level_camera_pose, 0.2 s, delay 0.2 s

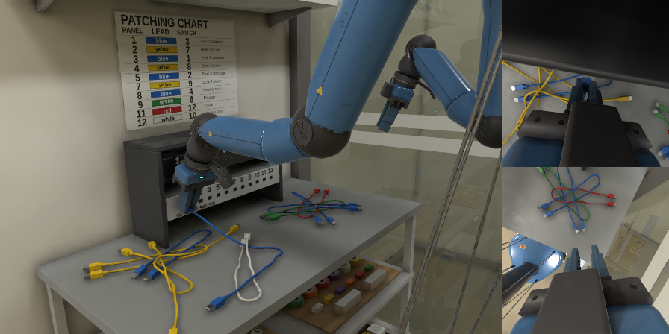R 375 175 1158, -33 92 21, 14 -17 97, 24. L -172 332 964, -32 90 29, 68 0 73, 14. Base. Camera 437, -1 24 97, 100 4 0
R594544539467592521514483597024 L457583491468590529568500573014 B500500500

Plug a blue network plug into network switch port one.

R593544540467592521514483597024 L456583492468590530568500573000
